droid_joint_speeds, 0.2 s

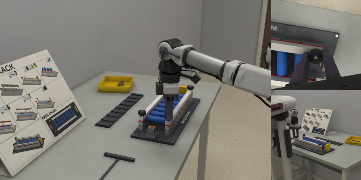R joints -70 99 77 116 76 97 134, 658 78 904, 0 -1 -100, 4 100 -1, 26. Torso joints 530. Base. Camera 812 1077 1354, -4 -94 -34, -100 4 -1

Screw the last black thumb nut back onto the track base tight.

[-0.01, 0.01, 0.01, 0.00, -0.01, -0.01, 0.78, 0.67, 0.001, 0.000, 0.000, 0.00]
